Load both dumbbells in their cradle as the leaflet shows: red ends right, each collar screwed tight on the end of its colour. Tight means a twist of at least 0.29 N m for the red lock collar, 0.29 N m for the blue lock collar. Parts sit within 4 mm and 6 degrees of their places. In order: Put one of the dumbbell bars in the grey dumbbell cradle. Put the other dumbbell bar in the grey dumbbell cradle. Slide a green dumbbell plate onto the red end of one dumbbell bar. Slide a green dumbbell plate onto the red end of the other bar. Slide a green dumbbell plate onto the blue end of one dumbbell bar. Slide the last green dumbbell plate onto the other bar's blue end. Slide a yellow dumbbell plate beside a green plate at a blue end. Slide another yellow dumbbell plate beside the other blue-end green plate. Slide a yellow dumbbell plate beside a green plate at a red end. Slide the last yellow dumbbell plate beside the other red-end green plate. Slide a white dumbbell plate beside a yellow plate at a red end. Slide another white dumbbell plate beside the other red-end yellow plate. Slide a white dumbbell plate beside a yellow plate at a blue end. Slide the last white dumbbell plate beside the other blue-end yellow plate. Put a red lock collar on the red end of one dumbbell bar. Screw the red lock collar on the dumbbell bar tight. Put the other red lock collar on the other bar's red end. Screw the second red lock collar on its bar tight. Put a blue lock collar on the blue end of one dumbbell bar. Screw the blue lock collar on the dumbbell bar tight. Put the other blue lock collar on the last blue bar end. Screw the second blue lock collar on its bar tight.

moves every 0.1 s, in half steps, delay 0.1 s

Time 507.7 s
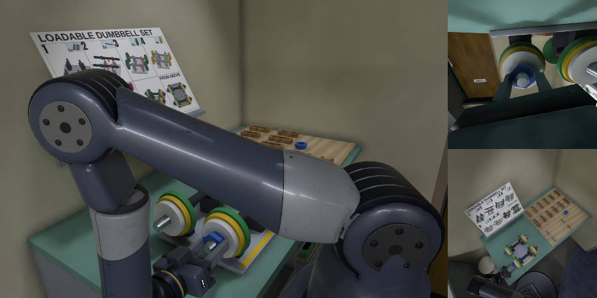C522 R496608387555501584417513554046e464524337

R502500500557502589500
R502500500558502587500
R502500500558502587500
R502500500558502587500
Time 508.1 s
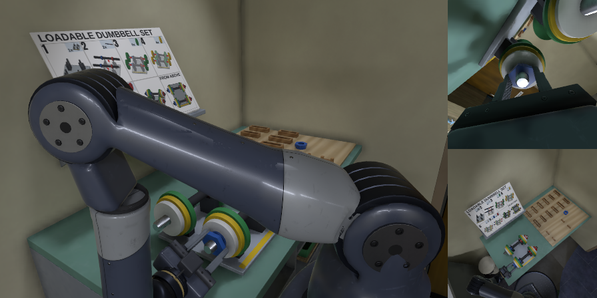C522 R496608387555501584434439544046e464524337

R502500500552502583500
R502500500532502553500
hold
hold
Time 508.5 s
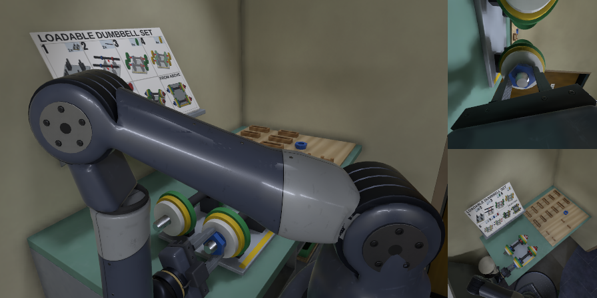C522 R496608387555500584472406519046e464524337

hold
R502500500501500504500
R502500500503500507500
R502500500503500507500
R502500500503500507500
